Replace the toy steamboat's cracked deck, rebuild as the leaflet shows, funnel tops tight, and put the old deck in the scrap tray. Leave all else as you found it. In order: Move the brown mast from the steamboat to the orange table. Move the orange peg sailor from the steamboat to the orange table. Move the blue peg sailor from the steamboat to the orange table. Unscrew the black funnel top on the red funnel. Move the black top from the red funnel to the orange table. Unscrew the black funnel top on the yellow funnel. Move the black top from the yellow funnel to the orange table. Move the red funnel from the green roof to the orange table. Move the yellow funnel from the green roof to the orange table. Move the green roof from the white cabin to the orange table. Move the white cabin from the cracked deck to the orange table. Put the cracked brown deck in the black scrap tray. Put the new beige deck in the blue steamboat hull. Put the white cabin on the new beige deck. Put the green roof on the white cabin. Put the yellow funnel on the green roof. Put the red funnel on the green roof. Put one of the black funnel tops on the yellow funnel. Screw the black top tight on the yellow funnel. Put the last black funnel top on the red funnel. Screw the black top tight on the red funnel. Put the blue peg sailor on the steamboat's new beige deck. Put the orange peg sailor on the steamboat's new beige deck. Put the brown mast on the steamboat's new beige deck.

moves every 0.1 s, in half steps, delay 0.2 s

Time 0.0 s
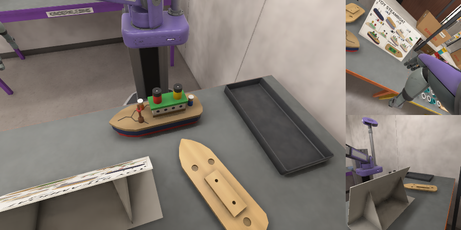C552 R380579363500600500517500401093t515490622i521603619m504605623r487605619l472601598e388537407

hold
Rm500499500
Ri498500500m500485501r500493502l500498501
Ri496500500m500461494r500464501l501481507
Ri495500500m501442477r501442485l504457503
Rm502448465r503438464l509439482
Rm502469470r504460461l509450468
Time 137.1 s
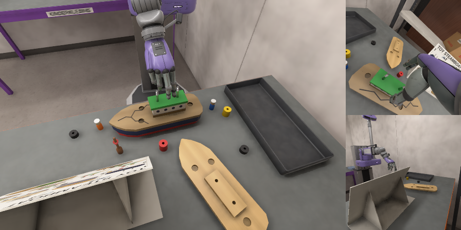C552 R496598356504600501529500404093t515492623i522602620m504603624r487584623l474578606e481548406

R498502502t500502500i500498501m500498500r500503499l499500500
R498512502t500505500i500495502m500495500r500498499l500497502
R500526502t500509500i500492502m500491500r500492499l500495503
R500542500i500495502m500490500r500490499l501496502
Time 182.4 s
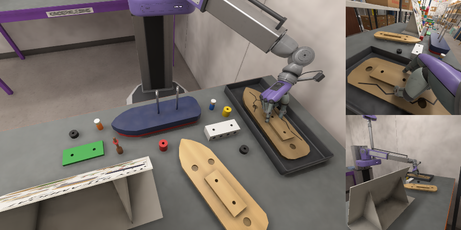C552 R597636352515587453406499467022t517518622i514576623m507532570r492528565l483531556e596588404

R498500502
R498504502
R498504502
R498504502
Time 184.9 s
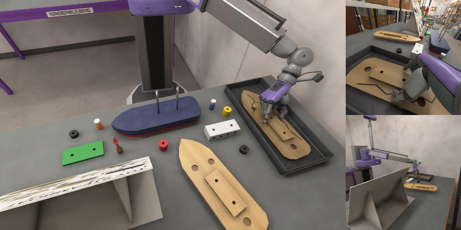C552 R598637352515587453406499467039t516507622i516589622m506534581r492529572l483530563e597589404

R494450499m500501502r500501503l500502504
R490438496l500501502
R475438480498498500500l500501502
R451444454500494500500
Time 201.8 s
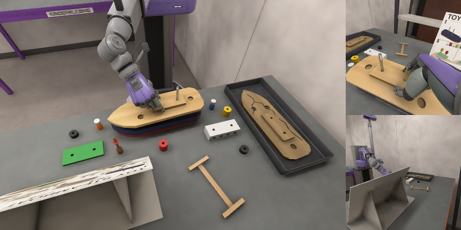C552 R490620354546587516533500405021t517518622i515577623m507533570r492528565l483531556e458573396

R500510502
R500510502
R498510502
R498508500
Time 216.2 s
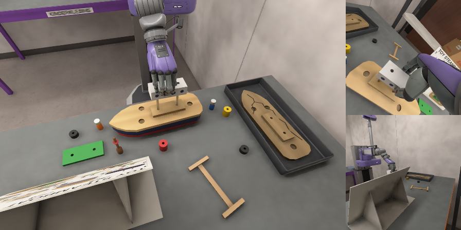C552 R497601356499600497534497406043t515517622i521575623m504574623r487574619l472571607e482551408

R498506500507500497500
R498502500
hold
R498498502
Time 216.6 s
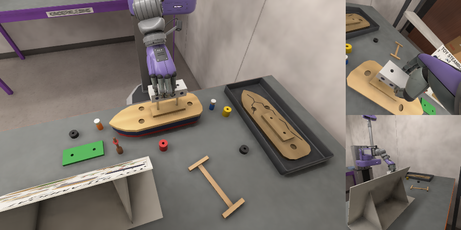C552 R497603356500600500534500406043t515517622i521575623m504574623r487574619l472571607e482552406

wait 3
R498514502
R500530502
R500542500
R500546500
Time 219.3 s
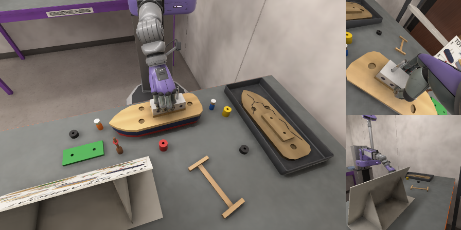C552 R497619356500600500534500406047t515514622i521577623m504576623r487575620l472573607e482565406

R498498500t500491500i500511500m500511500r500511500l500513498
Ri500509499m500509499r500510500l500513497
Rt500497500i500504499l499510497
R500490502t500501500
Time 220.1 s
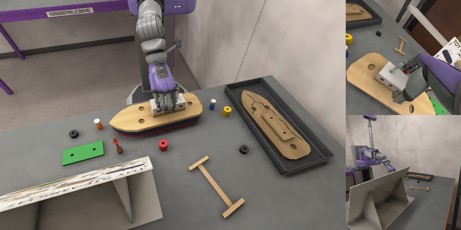C552 R497615356500600500534500406068t515506622i521589622m504589622r487589620l472590604e482562406

R500432500
R490436496
R478440488
R451458476500502498500t500498500i500502500m500502500r500503500l500502499
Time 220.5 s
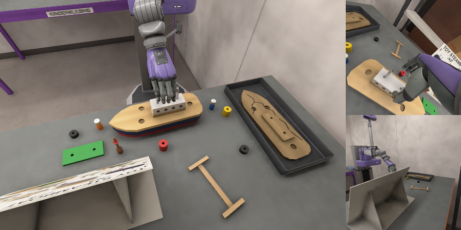C552 R496602356500600500534500406068t515506622i521589622m504589622r487589620l472590604e481551406

R423486461t500497500i500503500m500503500r500504500l500503499
R406512452500502498500i500503500
R401526448t500498500
R401534448500502500500
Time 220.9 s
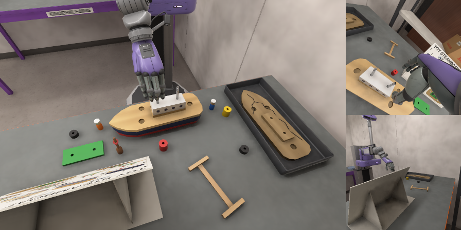C552 R483598349501600500533500406073t515503622i521592622m504592622r487593620l472592603e471548399

R401538450500504500500
R401540450
R405540450498504498500
R405542450
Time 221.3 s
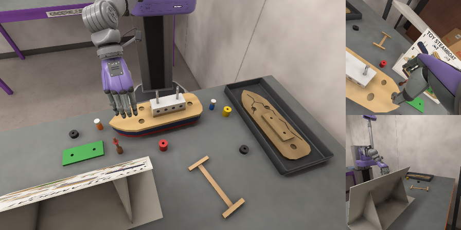C552 R464606339502600501532500405075t515503622i521592622m504592622r487593620l472593603e454554388

R406544452500502500500
R408548453500502500500
R410552453
R412558455500502500500
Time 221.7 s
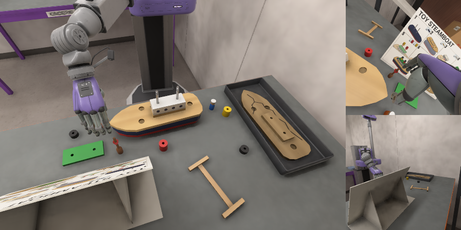C552 R445615329504600501530500405075t515503622i521592622m504592622r487593620l472593603e438562378

R418562458500504500500
R431568465
R449570476
R472560487
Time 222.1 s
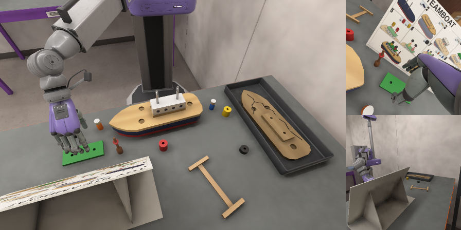C552 R428628320504600501529500404075t515503622i521592622m504592622r487593620l472593603e423574368

R486540496
R498520500
R500506502
R502500502
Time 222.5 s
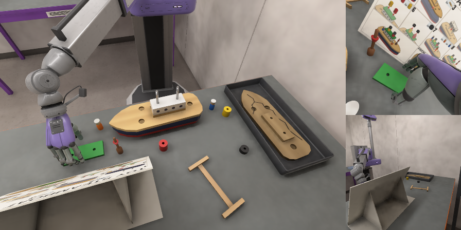C552 R424637318504600501529500404075t515503622i521592622m504592622r487593620l472593603e420582366

hold
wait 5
R502496502
hold
hold
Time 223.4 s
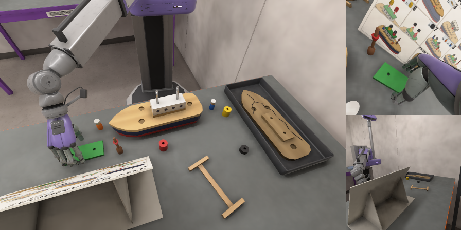C552 R425637318504600501529500404075t515503622i521592622m504592622r487593620l472593603e420582366

hold
R500502500
R500506500500498498500
R500510502500496498500
R500510502
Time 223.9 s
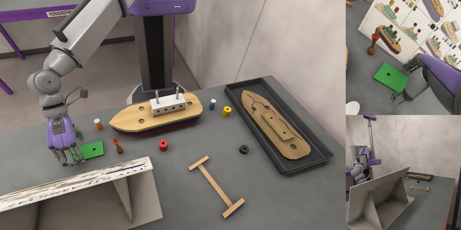C552 R425638318504600501529500404075t515503622i521592622m504592622r487593620l472593603e420583366

R502510502500498500500
R502508502
R500508502
R500506500
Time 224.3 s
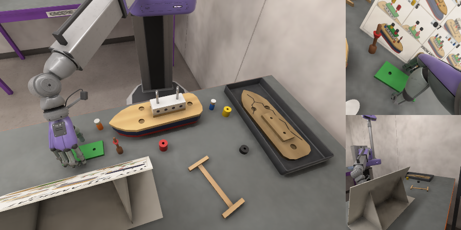C552 R425640318505600502531500405075t515503622i521592622m504592622r487593620l472593603e419585366

R500506500
R500504502
R500504502
R500504502
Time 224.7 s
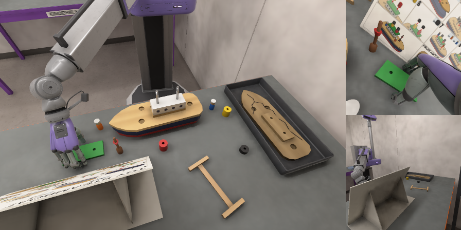C552 R425642318505600501531500405075t515503622i521592622m504592622r487593620l472593603e419586366

R500498502
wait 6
Rt500502500i500498500m500497500r500499500l500499501
Rt500505500i500495501m500494501r500496500l500496502
Ri500496501
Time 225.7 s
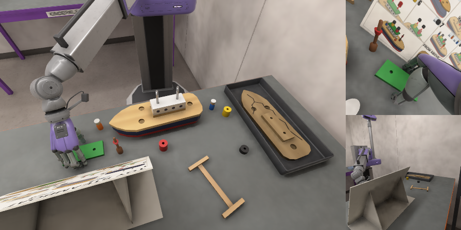C552 R425642318505600502531500405074t515503622i521592622m504592622r487593620l472593603e419586366

Ri500494500m500495500r500496500l500496501
Rt500503500i500495500m500495500r500496500l500496501
Ri500496500m500495500r500496500
Rt500502500i500495500m500495500r500496500l500501500
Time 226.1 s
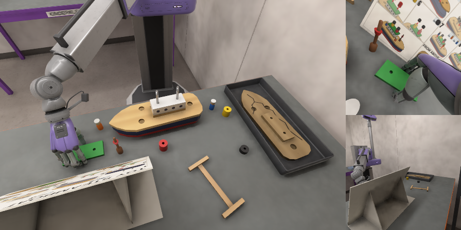C552 R425642318505600501531500405063t515508622i521585623m504586623r487588620l472587605e419586366

Rt500503500i500494500m500495500r500496500
Rt500503500m500495500r500496500l500501500
Ri500499500m500495500r500495500l500497501
Rt500499500m500495500r500495500l501496501
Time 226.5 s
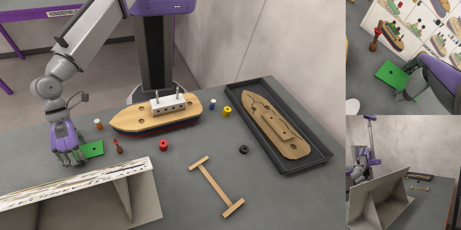C552 R425642318505600501531500405056t515510622i521581623m504582623r487583620l472588605e419586366

Rt500502500i500498500m500499500r500495500l501495501
Rt500510499i500494500m500498499r500494500l500494502
Rt500518497i500490499m500497499r500498500l500493502
Rt500522496i499488499m500494499r500497499
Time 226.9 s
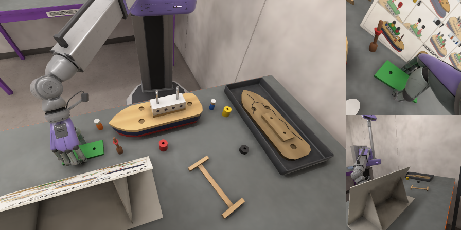C552 R425642318504600501531500405055t516510622i521580623m504580623r487579620l473582606e419586366

hold
R502488500t500521496i499486499m500493499l500497500
R502468502i500486499
R507438505r501497500
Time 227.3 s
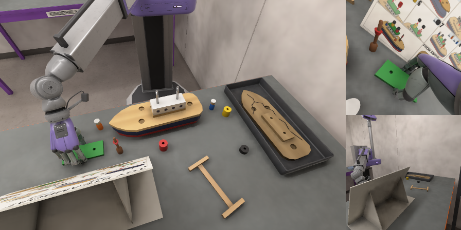C552 R425641318505600502531500405053t516513622i521580623m504580623r487580619l472577607e419586366

R516410511
R531394519
R546394528498500500500
R561404536
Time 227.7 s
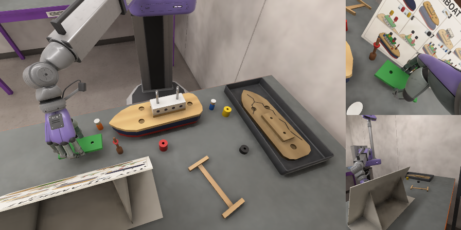C552 R428626320504600501531500405053t516512623i521580623m504580623r488580619l472575607e422572368

R574414542
R584424546
R589436549498500498500
R593446553t499520496m501493499
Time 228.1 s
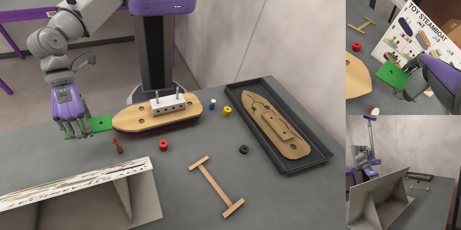C552 R442608328504600500531499405053t516512623i521580623m504580623r488580619l472575607e435557377

R597452554498500498500
R600460557
R600464557498500498500
R602468557
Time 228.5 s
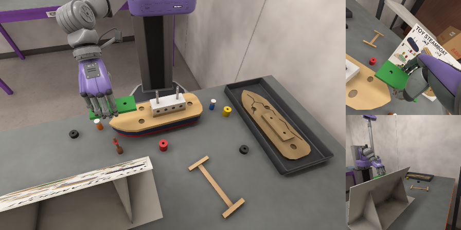C552 R462599338505600499530497405053t516512623i521580623m504580623r488580619l472575607e452549389

R602470557498500498500
R602476557
R602484557498500498500
R589502551
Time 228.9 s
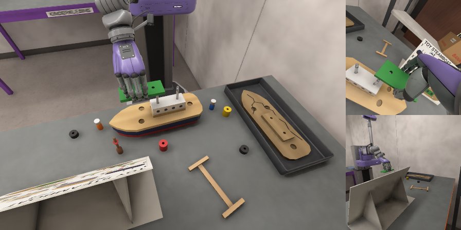C552 R483593349505600497530496405053t516512623i521580623m504580623r488580619l472575607e469545401

R563520537
R533530520
R511528508
R502518502
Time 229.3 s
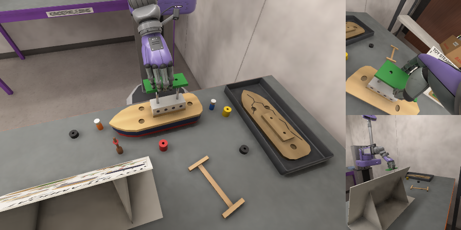C552 R496596356506600497530495405053t516512623i521580623m504580623r488580619l472575607e480548408

R498508502
hold
hold
hold
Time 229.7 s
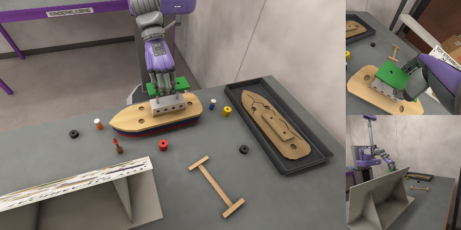C552 R497599356506600497530495405053t516512623i521580623m504580623r488580619l472575607e480550408

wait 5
R498500500
hold
hold
R498498502
hold
hold
hold
R498498502
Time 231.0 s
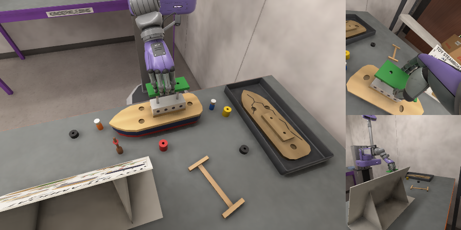C552 R497599356506600497530495405053t516512623i521580623m504580623r488580619l472575607e480550408

R497500504
R497504504498498500500
R498508502
R498512500500500500500
R500512500
R500512502
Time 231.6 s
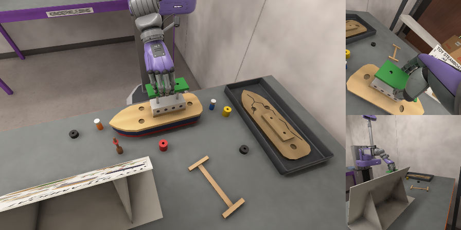C552 R496601356506600497531495405053t516512623i521580623m504580623r488580619l472575607e480551408

R498510502
R498510502
R498510502
R500510502
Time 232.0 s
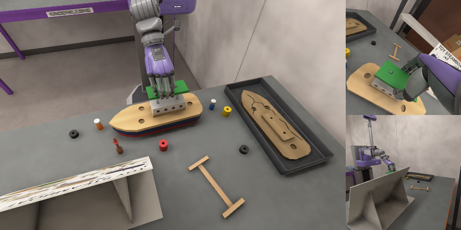C552 R496603356506600497530495405053t516512623i521580623m504580623r488580619l472575607e480554408

R500510500502500500500
R500510500504500501500
R498510500506500503500
R498510500506500503500
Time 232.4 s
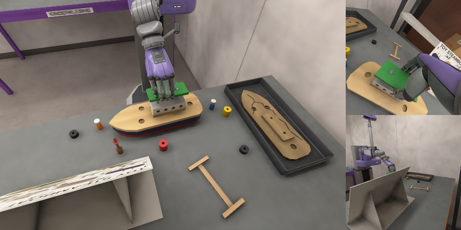C552 R496606356506600498530496405053t516512623i521580623m504580623r488580619l472575607e480555408

R498510500506500501500
R498512500
R498510500
R498510500
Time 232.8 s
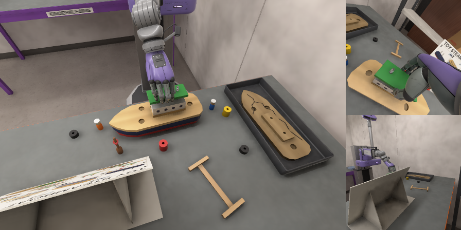C552 R496608356505600502530500405053t516512623i521580623m504580623r488580619l472575607e480556406

R498510500
R498512502
R498510502
R498510502
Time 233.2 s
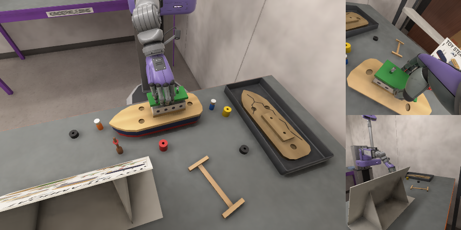C552 R496611356505600502530500405053t516512623i521580623m504580623r488580619l472575607e480558406

R498512502
R498512502
R498510500
R498510500
